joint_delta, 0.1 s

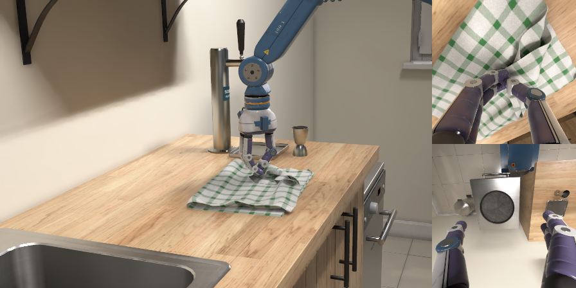R joints 164 1 84 -1 -79 -90, 532 -233 1334, 0 0 -100, 0 100 0, 126, tips 0 -75 146, 12 74 147, -12 74 147. L joints 122 30 84 -25 -36 42, 559 416 945, 0 0 -100, -67 -74 0, 0, tips 0 1 144, 12 1 145, -12 -2 146. Torso joints 838. Camera 76 1709 1340, 40 -88 -23, -91 -41 -4

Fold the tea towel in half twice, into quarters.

L500500500500501500500t500500496i500496498m500498497
